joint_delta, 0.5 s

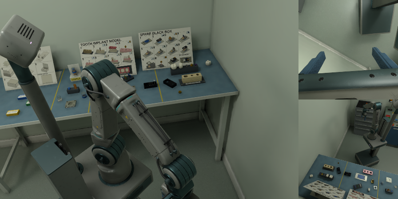R joints 66 5 -26 117 3 58 -94, 51 -387 268, 0 0 -100, 0 100 0, 110. Torso joints 580. Base. Camera -223 -619 1032, 51 59 -63, 70 -71 -10

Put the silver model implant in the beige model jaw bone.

R498500501500499500503500 B578500497
